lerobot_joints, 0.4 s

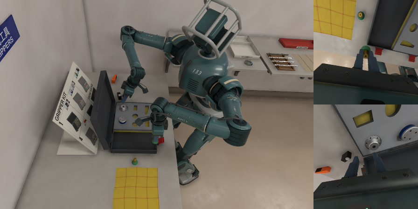R joints 100 37 -105 120 -107 87 115, 435 -147 84, 33 -18 -93, 51 86 1, 40. L joints 120 51 -113 112 107 -84 31, 419 221 155, 0 0 -100, -42 -91 0, 14. Torso joints 319. Base. Camera 762 738 999, -38 -60 -71, -89 45 9
{"right_j1.pos": 100.4, "right_j2.pos": 36.6, "right_j3.pos": -104.8, "right_j4.pos": 120.1, "right_j5.pos": -107.5, "right_j6.pos": 86.8, "right_j7.pos": 115.5, "right_grip.pos": 37, "left_j1.pos": 119.5, "left_j2.pos": 50.9, "left_j3.pos": -113.5, "left_j4.pos": 111.8, "left_j5.pos": 106.9, "left_j6.pos": -83.9, "left_j7.pos": 31.4, "left_grip.pos": 13, "t1.pos": 318.8, "forward.pos": 0.0, "left.pos": 0.0, "turn_left.pos": 0.0}

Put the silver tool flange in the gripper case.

{"right_j1.pos": 101.9, "right_j2.pos": 45.1, "right_j3.pos": -104.4, "right_j4.pos": 121.6, "right_j5.pos": -100.5, "right_j6.pos": 89.0, "right_j7.pos": 121.2, "right_grip.pos": 35, "left_j1.pos": 117.3, "left_j2.pos": 41.8, "left_j3.pos": -112.7, "left_j4.pos": 111.4, "left_j5.pos": 107.5, "left_j6.pos": -79.7, "left_j7.pos": 39.2, "left_grip.pos": 8, "t1.pos": 318.3, "forward.pos": 0.0, "left.pos": 0.2, "turn_left.pos": 0.0}
